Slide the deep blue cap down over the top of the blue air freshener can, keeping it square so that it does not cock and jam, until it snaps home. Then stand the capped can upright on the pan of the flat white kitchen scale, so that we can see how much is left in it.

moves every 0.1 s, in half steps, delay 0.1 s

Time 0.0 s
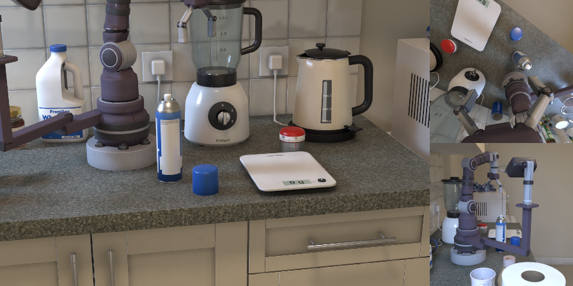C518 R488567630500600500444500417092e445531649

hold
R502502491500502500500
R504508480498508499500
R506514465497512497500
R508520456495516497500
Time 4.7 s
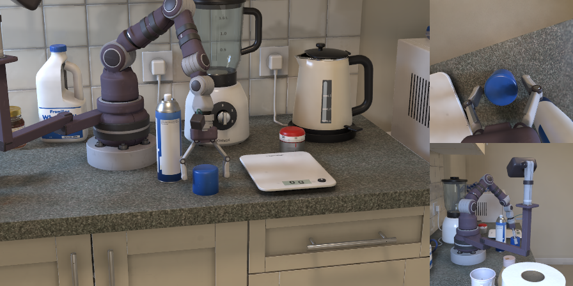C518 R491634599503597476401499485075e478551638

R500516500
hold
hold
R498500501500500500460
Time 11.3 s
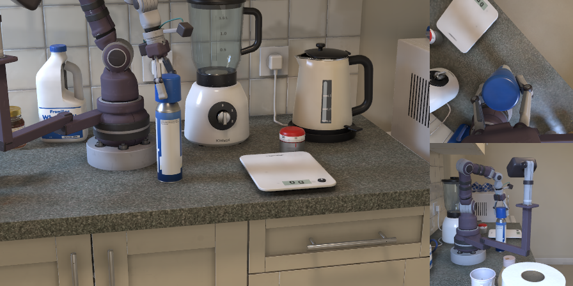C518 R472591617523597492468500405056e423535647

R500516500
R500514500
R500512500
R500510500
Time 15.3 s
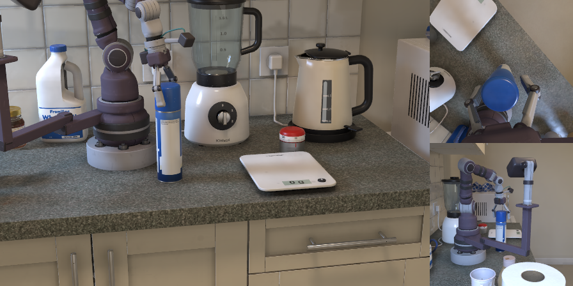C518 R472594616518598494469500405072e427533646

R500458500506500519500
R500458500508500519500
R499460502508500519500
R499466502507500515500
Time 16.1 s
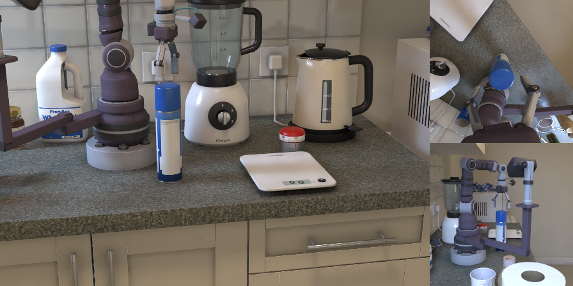C518 R472582617500600500468500405072e437531648

R500500500500500500460
R500500500500500500460
R500500500500500500460
hold
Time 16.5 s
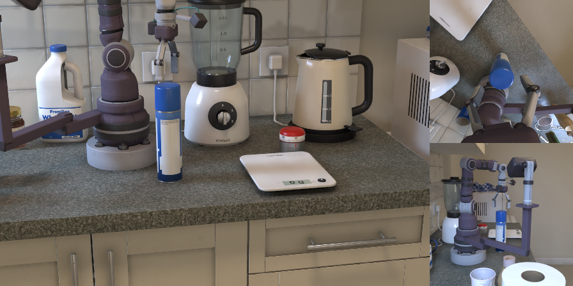C518 R472582617500600500468500405070e437531648

R500500500500500500460
R500500500500500500460
R500500500500500500464
hold
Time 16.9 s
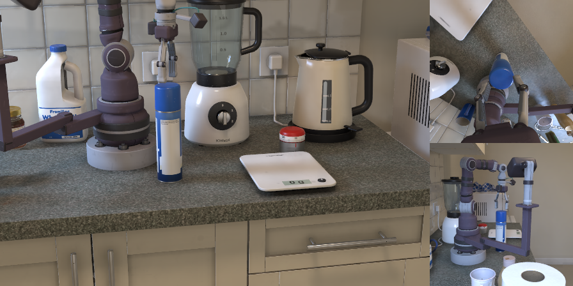C518 R472582617500600500468500405038e437531648

hold
hold
hold
hold
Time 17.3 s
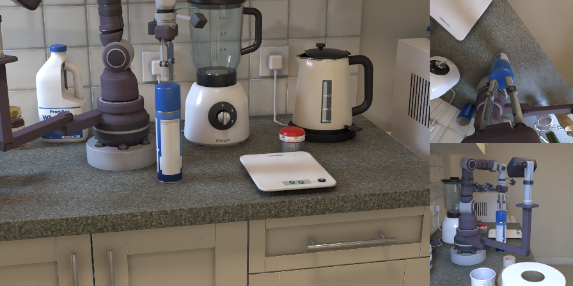C518 R472582617500600500468500405016e437531648

R500502500
R500504500
R500506500
R500508500
R500510500
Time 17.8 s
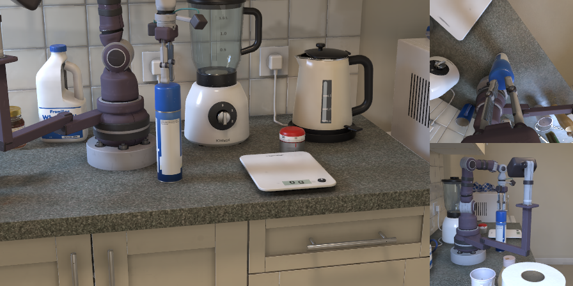C518 R472582617500600500469500405016e437531648

R500510500
R500510500
R500510500
R499512498
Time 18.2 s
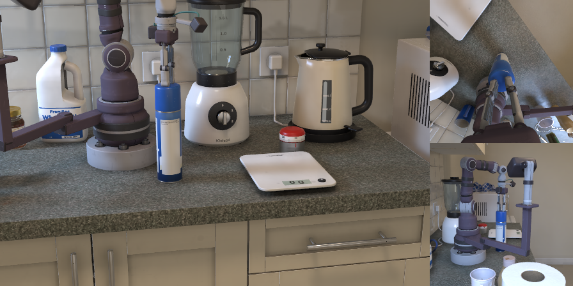C518 R472584617500600500468500405016e437531648

R499514498
R499516498
R498518501
R498520501
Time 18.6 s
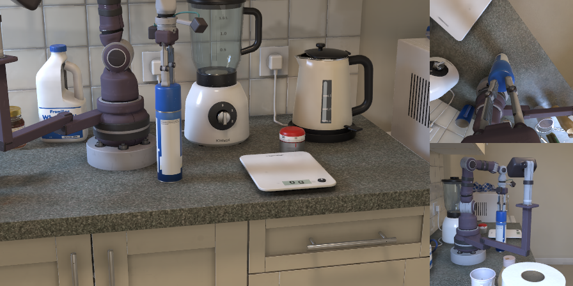C518 R472584617501600500468500405016e437531648

hold
hold
R498520501
hold
hold
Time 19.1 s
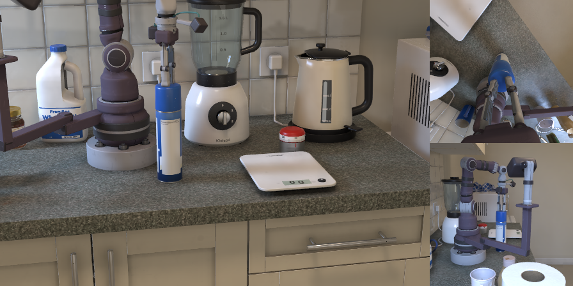C518 R472584617501600500468500405017e437531648

hold
R496522501
R496524501
R496526499
R500500500
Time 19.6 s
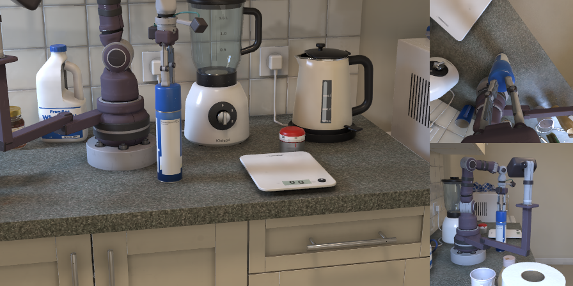C518 R472584617501600500468500405017e437531648

hold
hold
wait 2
R500498500
R500494500500500500540
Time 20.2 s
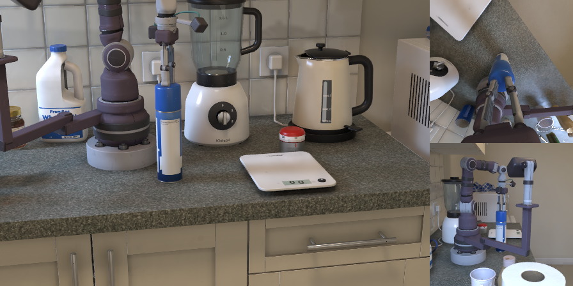C518 R472584617500600500468500405016e437531648

R500494500500500500540
R500496500500500500540
R500500500500500500540
R500500500500500500540
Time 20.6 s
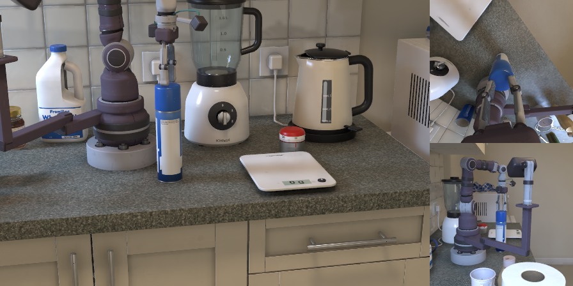C518 R472583617500600500468500405036e437531648

R500500500500500500538
hold
hold
hold
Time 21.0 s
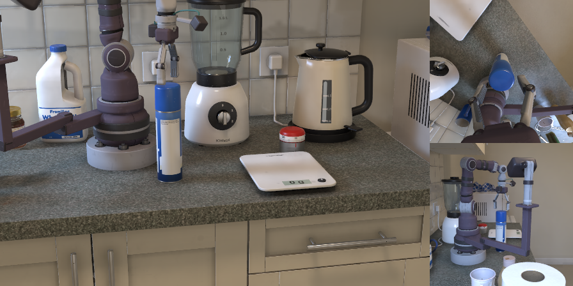C518 R472583617500600500468500405071e437531648

hold
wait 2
R501504502499500496500
R501510502498500492500
R500514500497500489500
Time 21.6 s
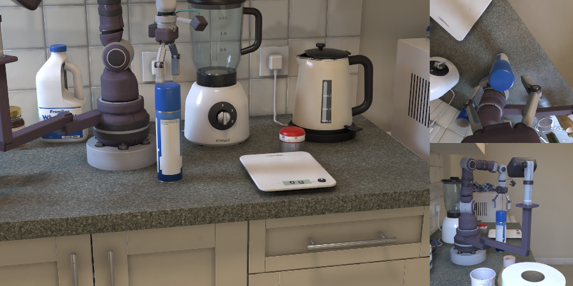C518 R472583617501600500468500405074e436531648

R498518499495500485500
R498524499495500483500
R500528500494500481500
R500530500492500479500
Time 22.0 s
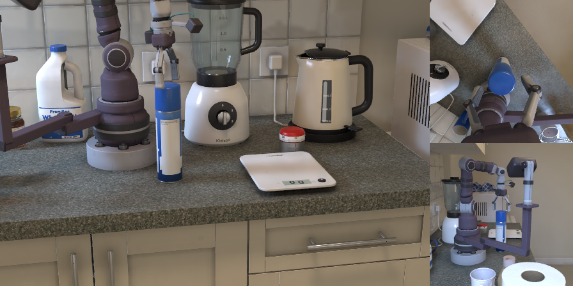C518 R472587617510599497468500405074e430532647

R502530499492500479500
R502530499493500483500
R502528499497500489500
R500524500
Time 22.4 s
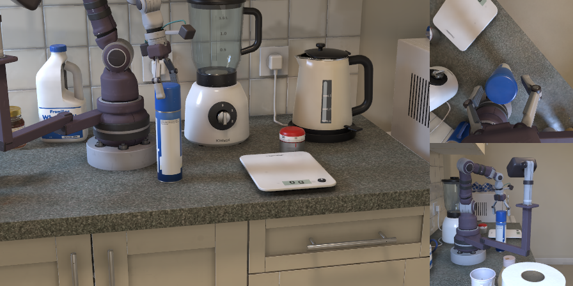C518 R472592617522597492469500405074e425534647

R500520500
hold
hold
hold
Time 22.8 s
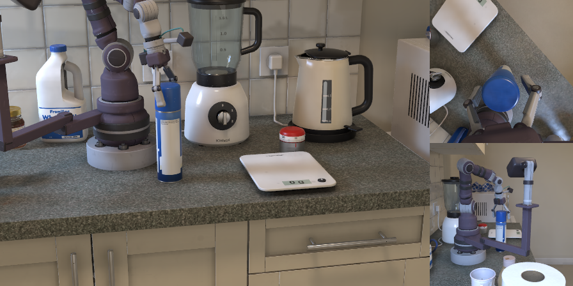C518 R472595617523597492468500405074e425534647

R500500500500500500460
R500500500500500500460
R500500500500500500460
R500500500500500500460
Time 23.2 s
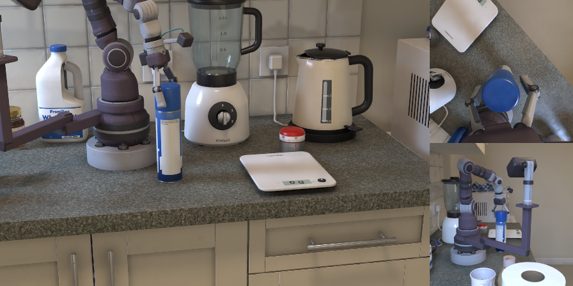C518 R472595617523597492468500405063e425534647

R500500500500500500460
R500500500500500500460
R500500500500500500490
R500500500500500500490
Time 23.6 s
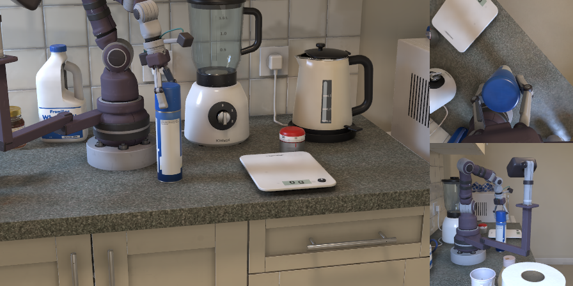C518 R472595617523597492468500405056e425534647

R500500500500500500490
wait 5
R500498500
R500494500
R500492500
R500490500
R500490500
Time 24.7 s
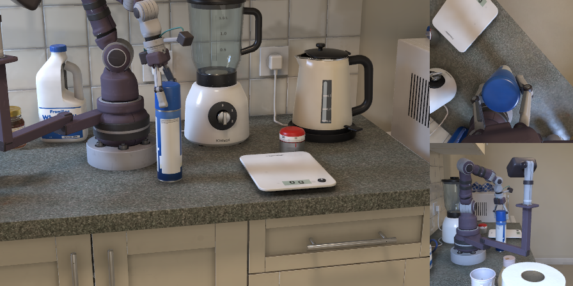C518 R472595617523597492468500405056e425534647

R500490500
R500490500
R500490500
R500492500
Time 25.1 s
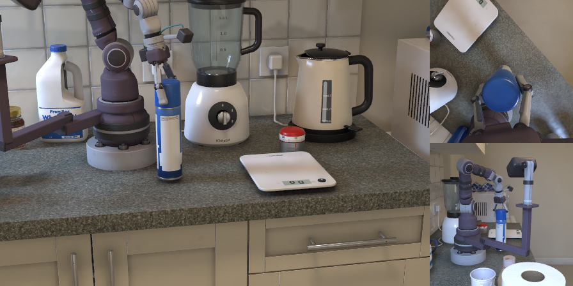C518 R472593617523597492469500405056e424534647

R500494500
hold
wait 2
R500494500
R502488499
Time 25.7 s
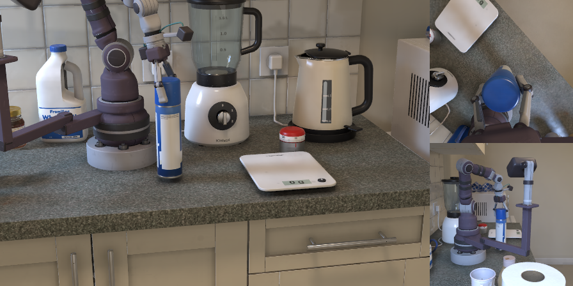C518 R472592617523597492469500405056e424534647

R504484501
R507484502
R511482501
R515482502500498500500
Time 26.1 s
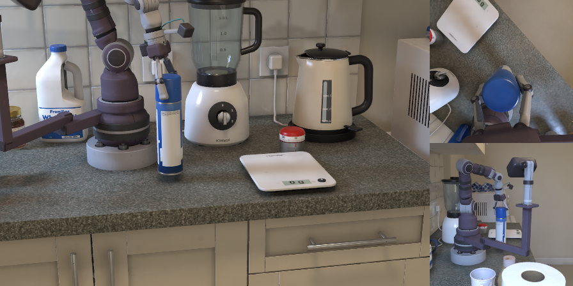C518 R473590617523597492468500405056e424534647

R520482502
R524484503
R528484504
R534484502
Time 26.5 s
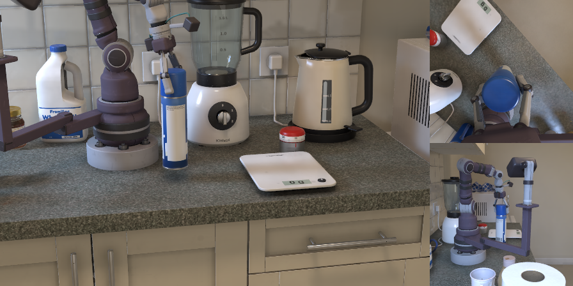C518 R476587617523597492469500405056e427533647

R540486503
R545486505
R552488507
R557490508
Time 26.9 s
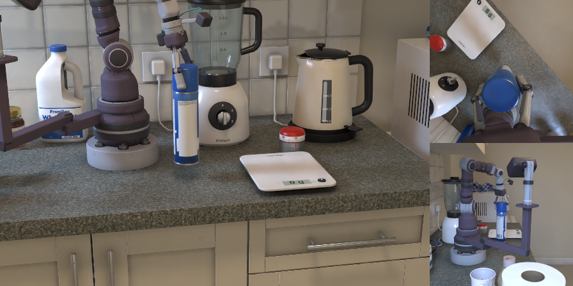C518 R484585618523597492469500405056e434532646

R563492508499498498500
R567492507
R571492508
R573494507
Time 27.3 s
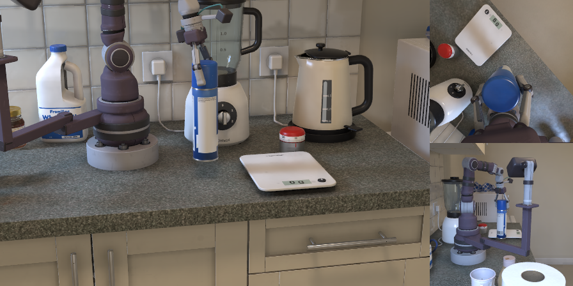C518 R495583620524597493470500405056e445531648

R573496507
R573498507500498500500
R572502510
R570504510
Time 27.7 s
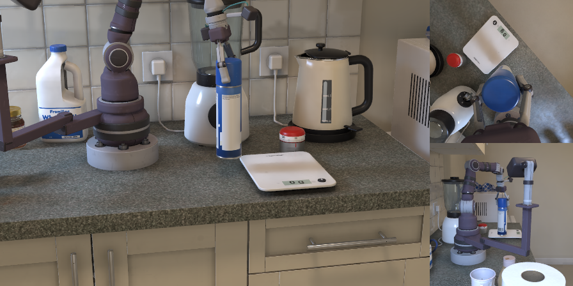C518 R508583621523597492470499405056e459535648

R567504509
R563502508
R561502507
R556502506
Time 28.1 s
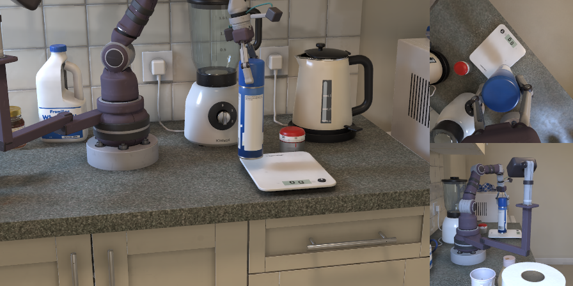C518 R520584623523597492471499404056e468540644

R552502505
R547502505
R540504503500498500500
R532506503
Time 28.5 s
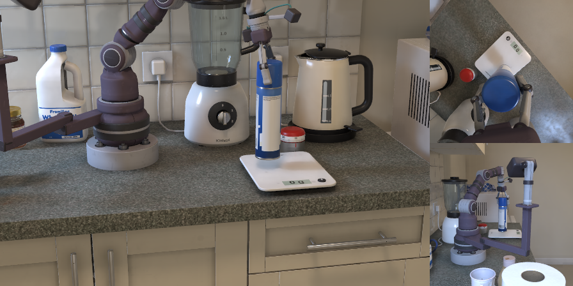C518 R529585624523597492471499404056e475547639

R524508503
R520510502501500498500
R515510502
R513510500
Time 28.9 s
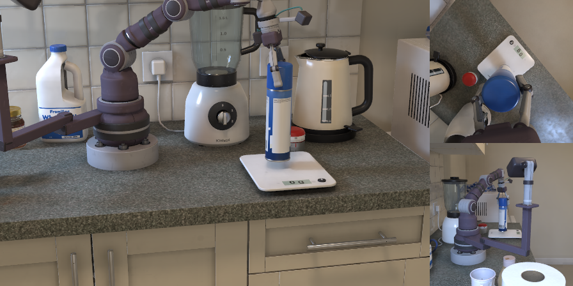C518 R533587624524597493472500404056e478551638

R509510502
R507508502
R502508501
R502508501
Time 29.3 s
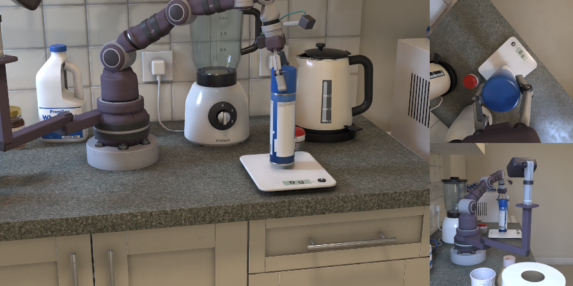C518 R535589624524597493471500404056e479553638

R500506500
R500504500
R500502500
R500502500
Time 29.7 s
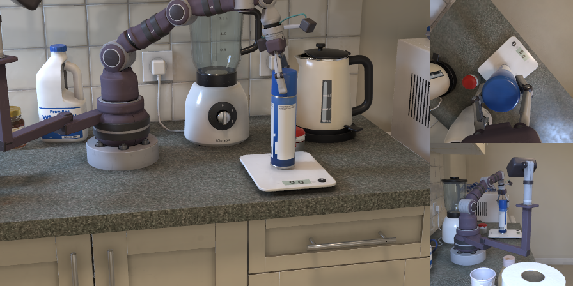C518 R535590625524597493472500404056e479553638

R500502500
R500502500
hold
hold
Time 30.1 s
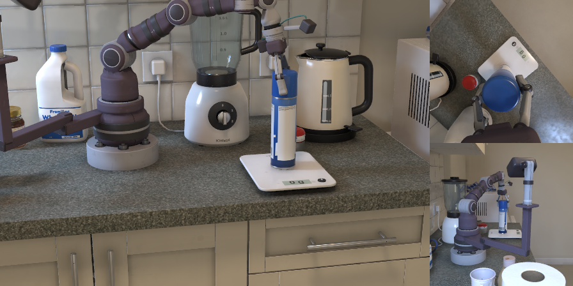C518 R535590625524597493472500404056e479553638

hold
R498500499
hold
R498502501
hold
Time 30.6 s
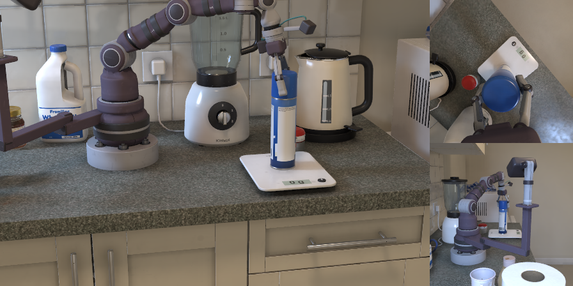C518 R535591624524597493471500404056e479552639

hold
hold
R500502500500498500522
hold
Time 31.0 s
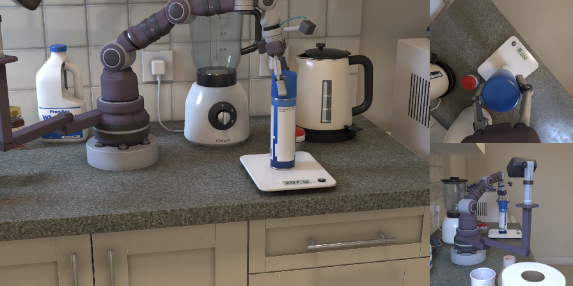C518 R535591625524597493472500404056e479552639

hold
hold
hold
hold
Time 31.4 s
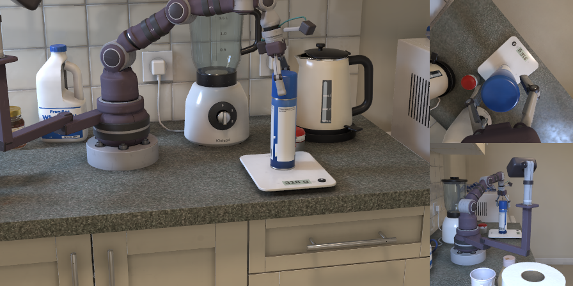C518 R535591625524597493472500404078e479552639

R500500500500500500514
R498494501
R496486501
R492478502
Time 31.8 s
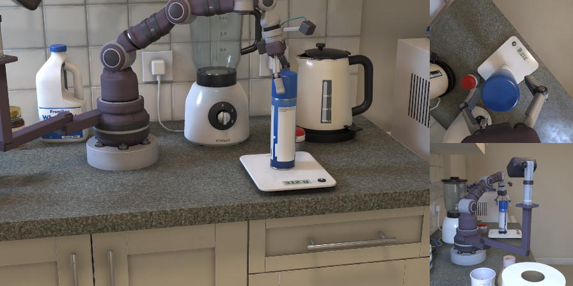C518 R535591625524597493472500404091e478552639

R490470503
R484466503
R480464504
R473462506
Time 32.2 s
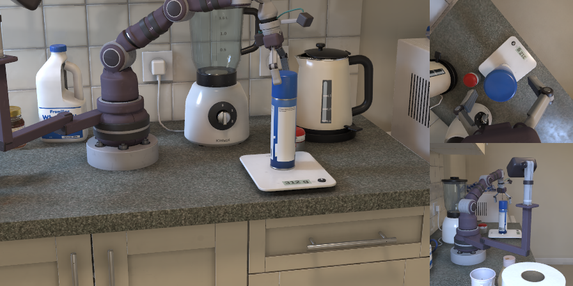C518 R533585625524597493472500404092e476549639

R469462507
R463464509
R459468510
R455468511
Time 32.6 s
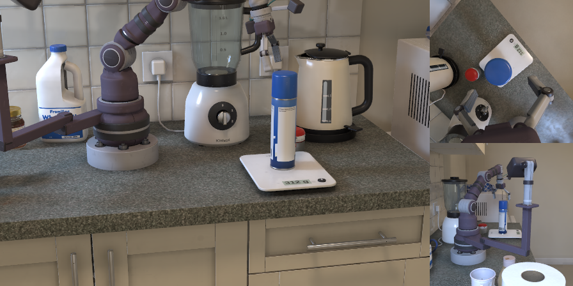C518 R527579626525597493472500404092e471543641

R454470514501500502500
R452474512
R453478512
R459484510
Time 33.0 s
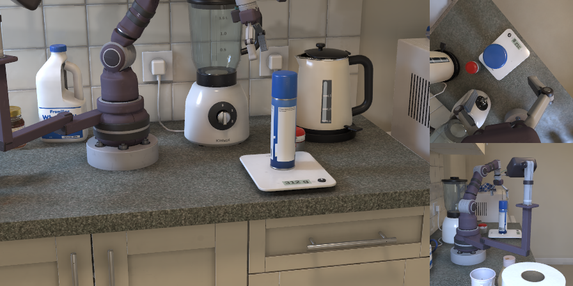C518 R519574628524597493472500404092e463537644

R467488510
R479494506
hold
hold
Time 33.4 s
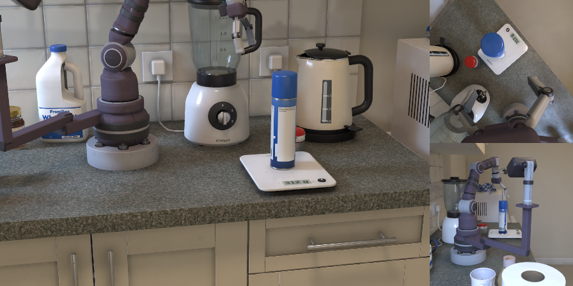C518 R513571630524597493472500404092e459535646

hold
hold
hold
hold
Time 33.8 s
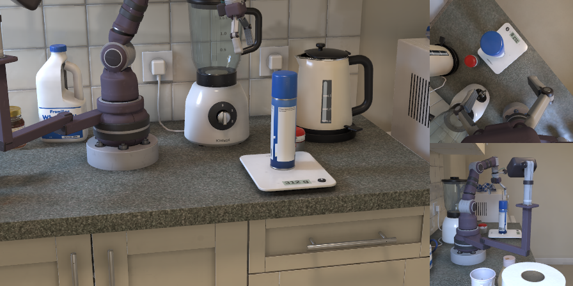C518 R513571630524597493472500404092e459535646

hold
hold
hold
hold
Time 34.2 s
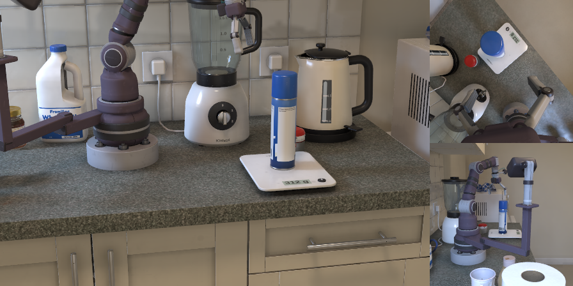C518 R513572630524597493472500404092e459535646

hold
hold
hold
hold
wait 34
done
